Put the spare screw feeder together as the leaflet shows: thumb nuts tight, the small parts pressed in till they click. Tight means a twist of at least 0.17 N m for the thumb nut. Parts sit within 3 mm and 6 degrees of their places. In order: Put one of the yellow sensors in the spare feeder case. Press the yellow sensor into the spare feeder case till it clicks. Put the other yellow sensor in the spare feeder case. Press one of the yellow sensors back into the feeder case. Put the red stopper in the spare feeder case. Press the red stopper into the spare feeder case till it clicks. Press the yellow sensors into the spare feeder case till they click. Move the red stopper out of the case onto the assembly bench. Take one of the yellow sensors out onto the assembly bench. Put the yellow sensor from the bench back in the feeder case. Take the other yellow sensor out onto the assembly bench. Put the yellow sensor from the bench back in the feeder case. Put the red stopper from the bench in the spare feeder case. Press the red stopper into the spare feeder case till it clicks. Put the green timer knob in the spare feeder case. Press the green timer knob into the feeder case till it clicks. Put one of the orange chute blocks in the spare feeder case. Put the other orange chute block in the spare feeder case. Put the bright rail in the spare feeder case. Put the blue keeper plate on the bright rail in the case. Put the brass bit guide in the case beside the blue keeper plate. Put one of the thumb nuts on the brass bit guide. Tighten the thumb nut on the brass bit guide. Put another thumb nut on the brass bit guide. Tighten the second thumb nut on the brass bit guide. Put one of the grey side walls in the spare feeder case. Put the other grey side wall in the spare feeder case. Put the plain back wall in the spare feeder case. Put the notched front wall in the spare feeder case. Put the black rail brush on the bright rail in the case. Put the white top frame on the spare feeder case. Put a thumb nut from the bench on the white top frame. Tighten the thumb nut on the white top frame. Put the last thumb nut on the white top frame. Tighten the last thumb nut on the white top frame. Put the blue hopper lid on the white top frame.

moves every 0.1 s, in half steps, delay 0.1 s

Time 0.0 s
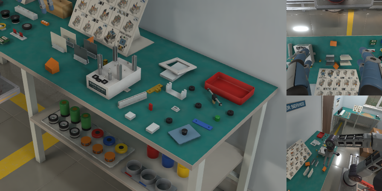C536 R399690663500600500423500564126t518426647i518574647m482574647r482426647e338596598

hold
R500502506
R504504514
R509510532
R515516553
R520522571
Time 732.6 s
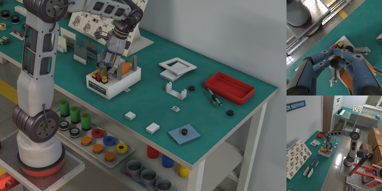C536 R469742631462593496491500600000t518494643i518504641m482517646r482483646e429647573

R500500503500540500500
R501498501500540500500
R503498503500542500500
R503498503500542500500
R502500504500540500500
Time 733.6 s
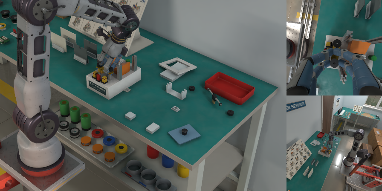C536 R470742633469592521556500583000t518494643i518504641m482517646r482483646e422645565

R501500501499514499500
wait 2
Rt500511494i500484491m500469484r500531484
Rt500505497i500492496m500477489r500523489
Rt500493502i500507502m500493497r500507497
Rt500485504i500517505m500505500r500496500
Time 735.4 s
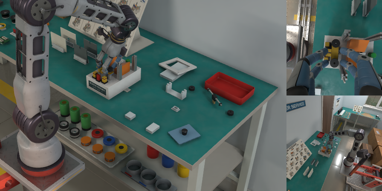C536 R470742633468593519552500585030t518477647i518523647m482523646r482477646e423645566

R500500497500460500500
R498500496500460500500
R498500496500460500500
R500498497500460500500
R500498497500460500500
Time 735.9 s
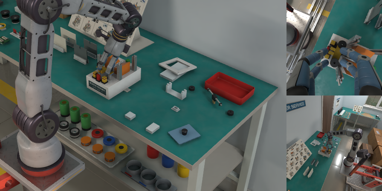C536 R469741632464593508520500598030t518477647i518523647m482523646r482477646e427646570

R498500496500460500500
R498500496499460501500
R500500497499460501500
R501502499500460500500
R501502496500460500500
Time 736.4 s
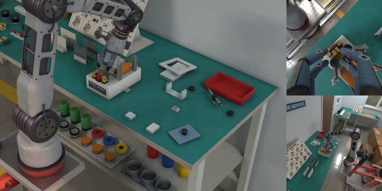C536 R469741630463593495485500599030t518477647i518523647m482523646r482477646e430647573

R501500496500460500500
R501500496500460500500
R500500497500460500500
R501502496500460500500
R500500497500460500500
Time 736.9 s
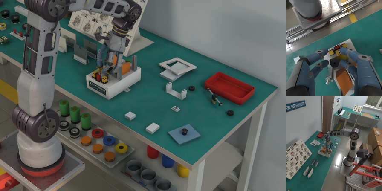C536 R470742629467593482452500588030t518477647i518523647m482523646r482477646e431647576

R501500499500462500500
R503500497500464500500
R504500498500472500500
R501500499500482500500
hold
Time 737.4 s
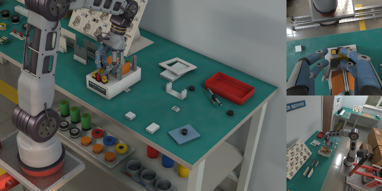C536 R470742628473593474431500572030t518477647i518523647m482523646r482477646e431648578

R500500500
hold
hold
R500500500500498500500
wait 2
Rt500504500i500496500m500497500r500503500
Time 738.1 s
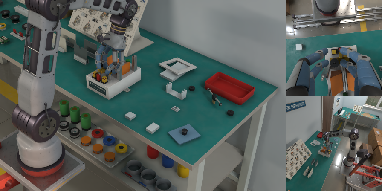C536 R470742628473593474429500571030t518477647i518523647m482523646r482477646e431648578

Rt500506500i500495500m500493500r500507500
Rt500506500i500495500m500491500r500509500
Rt500506500i500495500m500495500r500505500
Rt500505500i500495500m500501500r500499500
Rt500503499i500496499m500494498r500506498
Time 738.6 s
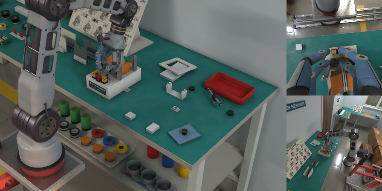C536 R470742628473593474429500571016t518485647i518517647m482519647r482481647e431648578

Rt500508496i500487495m500484494r500516494
Rt500514492i500479489m500474488r500526488
Rt500516491i500477487m500469485r500531485
Rt500511494i500484491r500530485
Rt500511494i500484491m500469484r500531484
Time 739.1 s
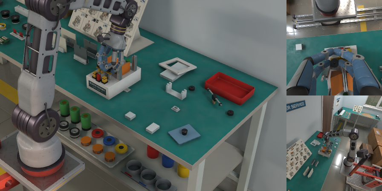C536 R470742628473593474429500571000t518494642i518504642m482517646r482483646e431648578

Ri500483491m500468484r500532484
Rt500512494
hold
Ri500483490
Rt500511494r500531484
Ri500484490m500469484
Rt500510494i500485491m500470485r500530485
hold
hold
Rt500511494i500484491m500469484r500531484
Rt500512494m500468484r500532484
Ri500483490
hold
hold
Rr500531484
Rt500511494i500484491m500469484
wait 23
R500500500500504500500
R500500500500508500500
R499498501500518500500
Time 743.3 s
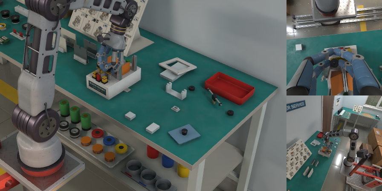C536 R470742628472593474431500572000t518494643i518504642m482517646r482483646e431648578

R499498501500528500500
R499500501500536500500
R497500503500538500500
R497498503500540500500
R499498504500540500500
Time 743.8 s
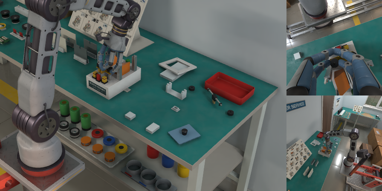C536 R470742629466593483455500589000t518494643i518504642m482517646r482483646e431647576

R500500503500540500500
R499500504500540500500
R499500504500540500500
R499500504500540500500
R499500504500540500500
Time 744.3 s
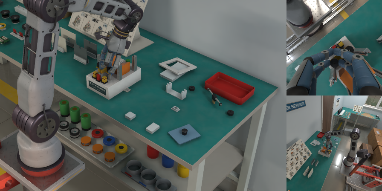C536 R469742631462593495488500599000t518494643i518504642m482517646r482483646e430647573

R499498504500540500500
R502498504500540500500
R502498504501540499500
R500498503501540499500
R500498503500540500500
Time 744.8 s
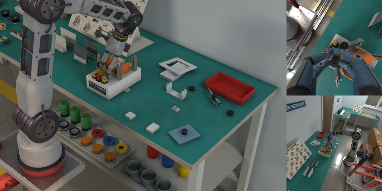C536 R469742632464593509522500597000t518494643i518504642m482517646r482483646e427646569

R502500504500540500500
R502498504500540500500
R502498504501540499500
R500500503500538500500
R501498501500532500500
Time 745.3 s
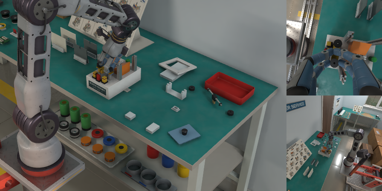C536 R470742633468593520554500584000t518494643i518504642m482517646r482483646e423645565

R501500501500524500500
R501500501500514500500
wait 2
Rm500470485
Rt500505498i500492496m500477490r500523490
Rt500493502i500507502m500493497r500507497
Rt500485503i500517504m500504500r500496500
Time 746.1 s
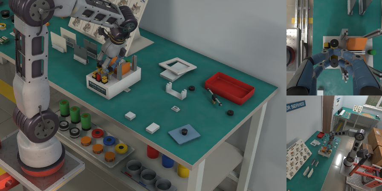C536 R470742633471593524563500577000t518493643i518505642m482517646r482483646e421645564

Rt500485503i500518504m500506500r500494500
Ri500513503m500506500r500494500
Rr500496500
Rm500501501r500499501
Rr500501500
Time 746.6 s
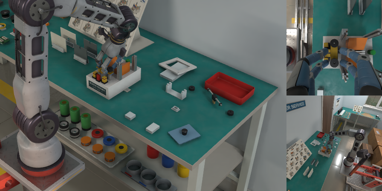C536 R470742633471593524563500578029t518477646i518522646m482524647r482476647e421645564

Rm500499500
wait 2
R499500499500496500500
R499500499500488500500
R499502499500478500500
R500502500500468500500
R499500499500462500500
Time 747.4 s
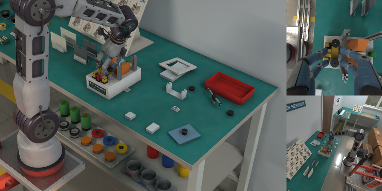C536 R470742633469593521555500584029t518477646i518522646m482523646r482477646e423645566

R500500497500460500500
R498498496500460500500
R498500496500460500500
R498500496500460500500
R501500496500460500500
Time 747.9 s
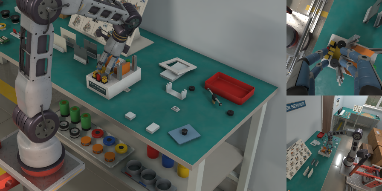C536 R469742632464593509523500597029t518477646i518523646m482523646r482477646e427646570

R501500496500460500500
R501500496500460500500
R498500496500460500500
R500500497500460500500
R500500497500460500500
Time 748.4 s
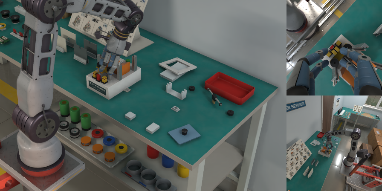C536 R469742630463593496489499599029t518477646i518523646m482523646r482477646e429647573

R501502496499460499500
R500500497499460499500
R501500499500460500500
R503500497499460501500
R501500496500460500500
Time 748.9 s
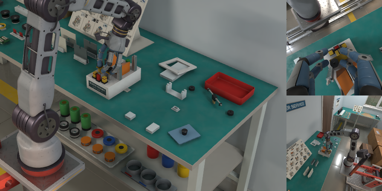C536 R470742629467593484455500589029t518477646i518523646m482523646r482477646e431647576

R501500496500462500500
R503498497500464500500
R501500499500472500500
R501500499500482500500
R501500499
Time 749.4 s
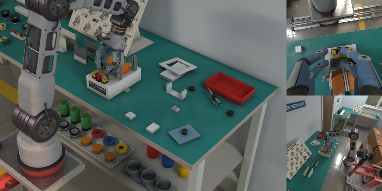C536 R470742628473593475431500573029t518477646i518523646m482523646r482477646e430648578

hold
hold
Rt500503500i500497500m500497500r500503500
Rt500506500i500494500m500493500r500507500
Rt500504500i500496500m500494500r500510500
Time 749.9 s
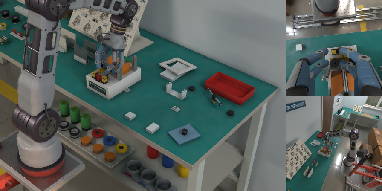C536 R470742628473593474430500571024t518480646i518520646m482521646r482479646e431648578

Rt500504500i500496500m500499500r500505500
Rt500504500i500496500m500501500r500499500
Rt500504500i500496500r500499499
Rt500501499i500498499m500495498r500506498
Rt500506497i500489496m500484495r500517495
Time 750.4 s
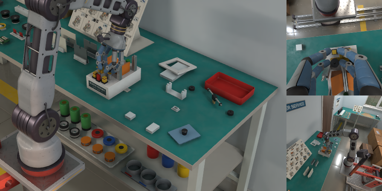C536 R470742628473593474430500571013t518486646i518515646m482520647r482481647e431648578

R500500500500498500500t500514493i500479489m500474489r500527488
Rt500518491i500473486m500467484r500533483
Ri500481489
Ri500484491r500533483
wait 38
R500500503500504500500
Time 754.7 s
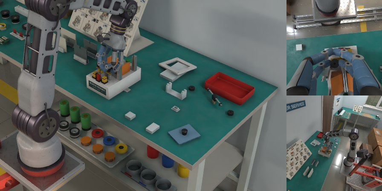C536 R470742628473593473429500571000t518493642i518503641m482518646r482484646e430648578

R500500503500508500500
R500500503500516500500
R499500504501528499500
R499500504501536499500
R499500504500540500500
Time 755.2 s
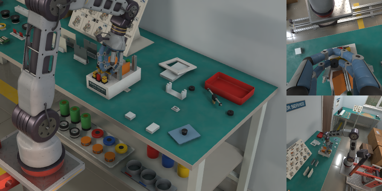C536 R470742629469593479443500582000t518493642i518503641m482518646r482483646e431648577

R500500506500540500500
R499500504500540500500m500469484
R499500504500540500500
R499500504500540500500
R499500504501542501500
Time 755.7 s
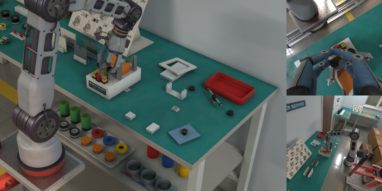C536 R469742630464593490474501596000t518493642i518503641m482518646r482483646e430647575

R499500504501542501500
R499500504500540500500
R500498503501540499500
R500498503501540499500
R500500503500540500500
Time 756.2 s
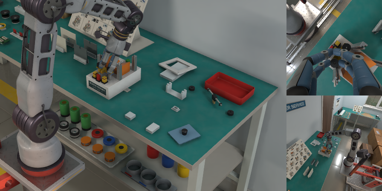C536 R469742631463593504509500600000t518493642i518503641m482518646r482484646e428646571

R502500504500540500500
R502500504500540500500
R502500504500540500500
R502500504500540500500
R503500503500540500500
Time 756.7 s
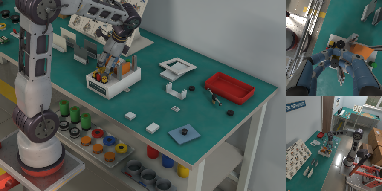C536 R469742632466593516542500591000t518493642i518503641m482518646r482484646e425645567

R503500503500538500500
R501500501500532500500
R501500501501522499500
R501500501500514500500
Rr500532483
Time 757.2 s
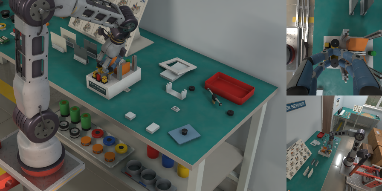C536 R470742633471593524563500578000t518493642i518503641m482518646r482484646e421645564

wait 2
Rt500509495i500487493m500472486r500529485
Rt500499500i500499500m500484494r500516493
Rt500488503i500514504m500499499r500500499
Rt500485504i500519505m500505500r500494500
Rm500506500r500494500
Ri500510502r500494500
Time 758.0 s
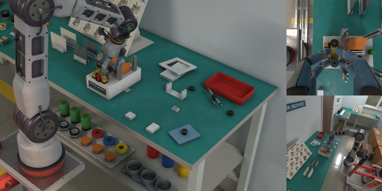C536 R470742633471593524563500577020t518480646i518517645m482520646r482480646e421645564

Rm500502500r500497500
Rr500499500
Rr500501500
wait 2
R499500499500494500500
R499500499500488500500
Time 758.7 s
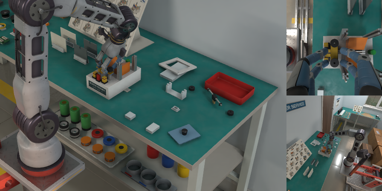C536 R470742633470593523563500578030t518477647i518523646m482524646r482477646e421645564

R499500499500478500500
R500500497500470500500
R498500496500462500500
R498500496500460500500
R499498499500460500500
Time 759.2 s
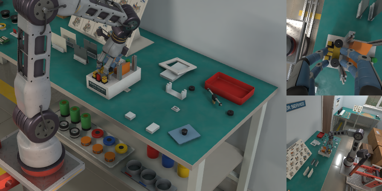C536 R469742632466593515540500592030t518477647i518523646m482524646r482477646e425645567

R500500497500460500500
R500500497500460500500
R500500497500460500500
R499500499500460500500
R500500497500460500500
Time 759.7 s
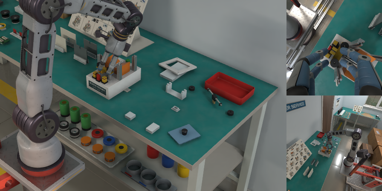C536 R469742631463593503506500600030t518477647i518523646m482524646r482477646e428646571

R500500497500460500500
R501500496500460500500
R501500496500460500500
R501500496500460500500
R501500499500460500500
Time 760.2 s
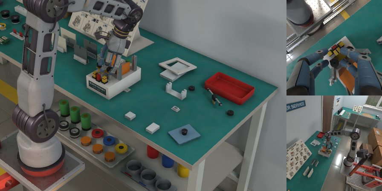C536 R469742630464593490472500596030t518477647i518523646m482524646r482477646e430647574

R501500499500460500500
R503502497499460499500
R503502497499460499500
R503500497500462500500
R503500497500464500500
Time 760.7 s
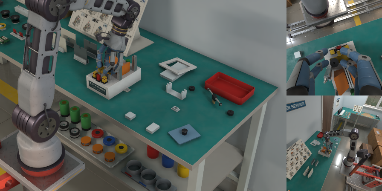C536 R470742629470593478441500581030t518477647i518523646m482524646r482477646e431648577

R501500499500472500500
R500500500500482500500
R501498499500490500500
hold
R500500500
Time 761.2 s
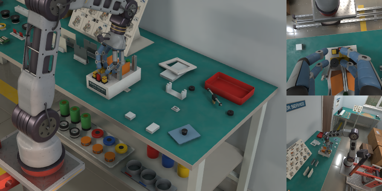C536 R471742628474593474429500571030t518477647i518523646m482524646r482477646e431648578

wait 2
Rt500504500i500497500m500497500r500503500
Rt500505500i500494500m500494500r500506500
Rt500505500i500491500m500491500r500509500
Rt500505500i500496500m500496500r500504500
Rt500505500i500495500m500501500r500499500
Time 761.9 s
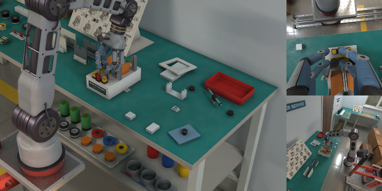C536 R470742628473593474429500571018t518482647i518517646m482519647r482482647e431648578

Rt500503499i500497499m500495498r500505498
Rt500508496i500487494m500484494r500516494
Rt500515492i500478488m500473488r500527488
Rt500517491i500474486m500468484r500532484
Ri500482490
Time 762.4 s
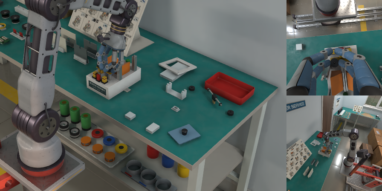C536 R470742628473593474429500571000t518493643i518504641m482517646r482483646e431648578

Ri500484491r500531484
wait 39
R500500500500504500500
R500500500500508500500
R500498500500516500500
R499498501500526500500
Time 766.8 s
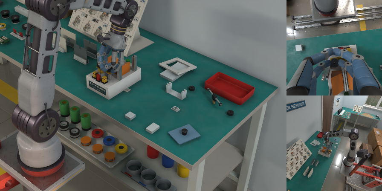C536 R470742628472593475433500575000t518493643i518503641m482517646r482483646e431648578

R499500501500536500500
R497500503500540500500
R497500503500540500500
R499500501500540500500
R499500501500540500500
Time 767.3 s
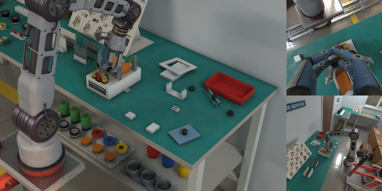C536 R470742629465593485461500592000t518493643i518503641m482517646r482484646e431647576

R497500503500540500500
R499500504500540500500
R499500504500540500500
R500500503500540500500
R500500503500542500500
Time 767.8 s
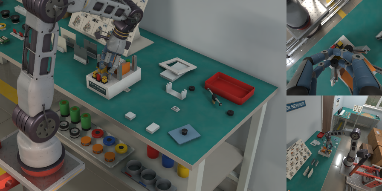C536 R469742631463593498494500600000t518493643i518503641m482517646r482484646e429647573

R500500503500540500500
R500500503500540500500
R500500503500540500500
R500500503500540500500
R500502503500540500500
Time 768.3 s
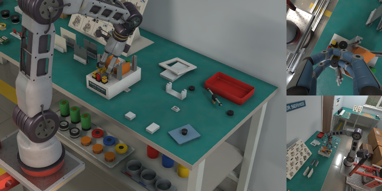C536 R469742632464593511529500596000t518493643i518503641m482517646r482484646e426646569

R500502503500540500500
R502500504500540500500
R502500504500538500500
R501500501501532499500
R501500501501524499500
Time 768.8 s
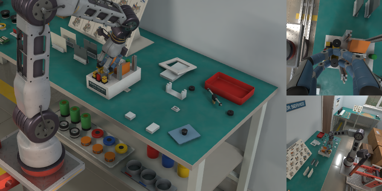C536 R470742633470593522558500581000t518493643i518503641m482517646r482484646e422645565

R500500500500514500500
hold
R500500500
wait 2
Rt500509495i500487493m500472486r500528486
Rt500500499i500499500m500484494r500515494
Rt500489503i500514504m500500499r500499499
